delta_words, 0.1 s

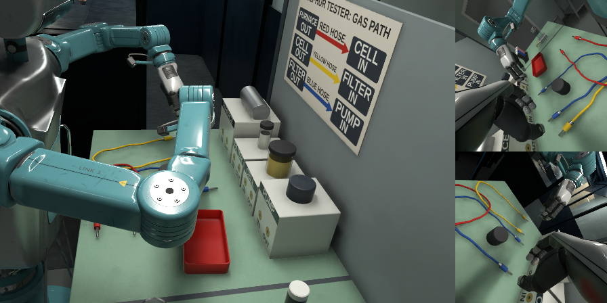R -8 511 832, 25 97 3, -15 1 99, 34, tips 15 22 124, 21 71 125, 4 71 125. L -96 490 1026, 21 97 10, -50 2 87, 33, tips 15 -23 124, 21 -71 126, 4 -71 125. Base. Camera 656, 6 51 86, 99 -11 0

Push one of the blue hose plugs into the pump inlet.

R right 2 down 31 away 18 ccw 5 close 1t501500499i500500500m500500500 L right 1 down 15 away 7 tipaway 1 cw 5 tipright 1 open 1t500500500i500500500m500500500 B500500500
